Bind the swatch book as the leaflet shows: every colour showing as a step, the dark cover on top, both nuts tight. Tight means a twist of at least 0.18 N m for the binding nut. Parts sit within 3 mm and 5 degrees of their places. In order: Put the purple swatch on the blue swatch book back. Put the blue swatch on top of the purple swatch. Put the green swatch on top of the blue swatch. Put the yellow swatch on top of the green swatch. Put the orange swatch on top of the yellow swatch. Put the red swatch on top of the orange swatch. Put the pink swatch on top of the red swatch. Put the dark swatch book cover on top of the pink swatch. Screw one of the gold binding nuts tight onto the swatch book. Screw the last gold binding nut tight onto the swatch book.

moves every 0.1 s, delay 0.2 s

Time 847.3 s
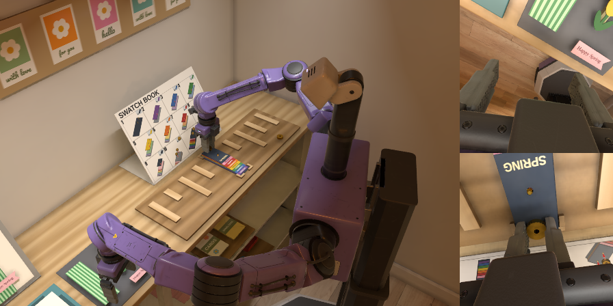C540 R478775584500600500433500426025e559697591 L426757419500600500529500596094e492683371

R500500500500577500500e495484493
R500500500500577500500
R500500500500577500500
R500500500500576500500e493482489
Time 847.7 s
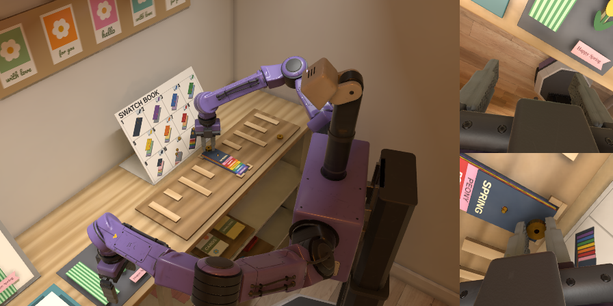C540 R478775584500600500400500505025e558692589 L426757419500600500529500596094e492683371

R500500500500576500500
R500500500500577500500
R500500500500577500500e489479483
R500501499500577500500
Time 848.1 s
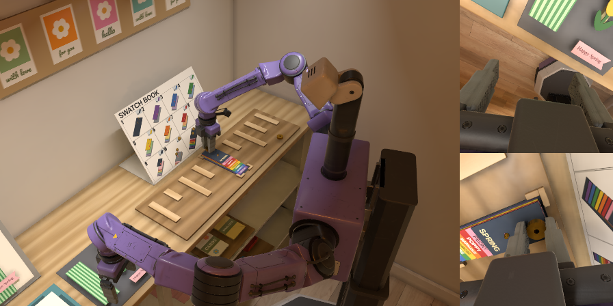C540 R479775584500600500442500581025e555686586 L426757419500600500529500596094e492683371

R500501499500577500500e487480480
R499501500500577500500
R499501500500577500500e485481476
R499501500500576500500
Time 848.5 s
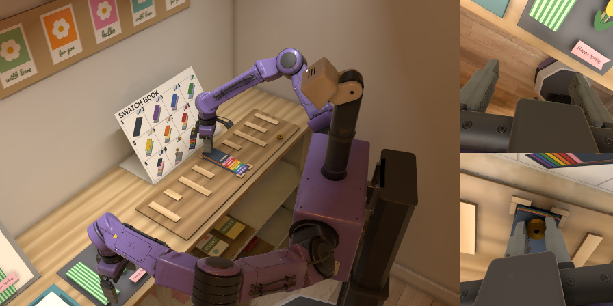C540 R479775584499600500528500596025e552678579 L426757419500600500529500596094e492683371

R499501500500576500500
R499501501500576500500e482486471
R499501501500577500500
R499501501500577500500e482491472
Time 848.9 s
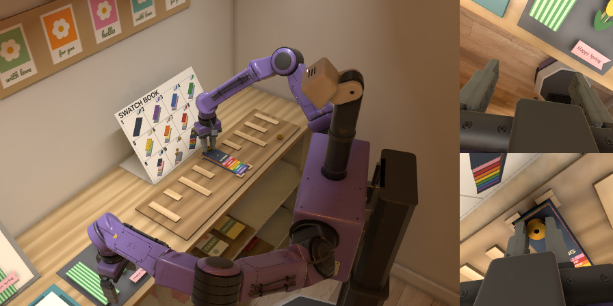C540 R479775583500600500592500538025e546672571 L426757419500600500529500596094e492683371

R499501501500577500500
R499501501500572500500
R500501501500551499500
R500501501500527499500
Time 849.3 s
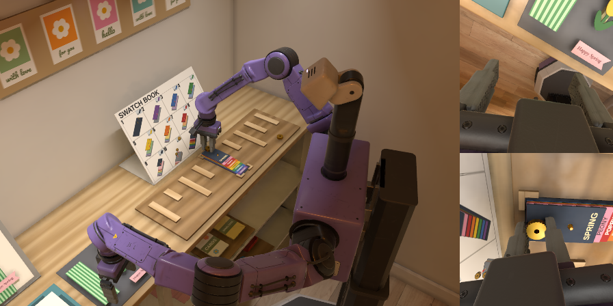C540 R478775583500600500592500461025e540668561 L426757419500600500529500596094e492683371

hold
R500501500501502500500
hold
hold
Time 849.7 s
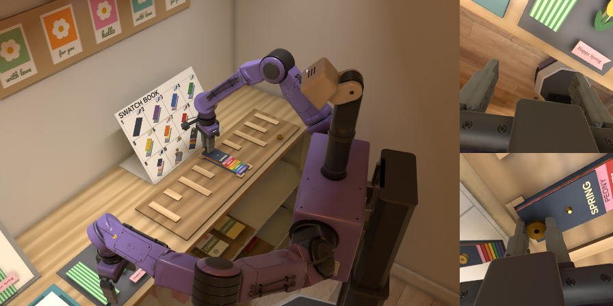C540 R478775583500600500557500418025e537667555 L426757419500600500529500596094e492683371

hold
R500501500500500500515
R500501501500500500506
hold
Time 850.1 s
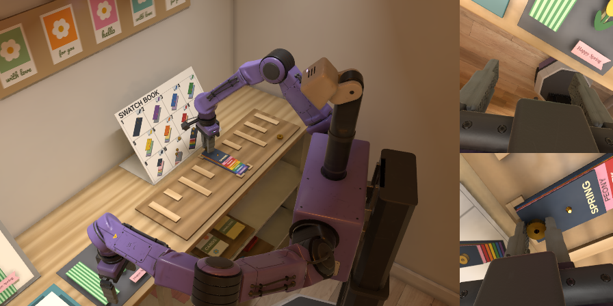C540 R478775583500600501557500418025e537667555 L426757419500600500529500596094e492683371

hold
R500500499500486500500
R500500499500463500500e510503517
R500500499500440500500
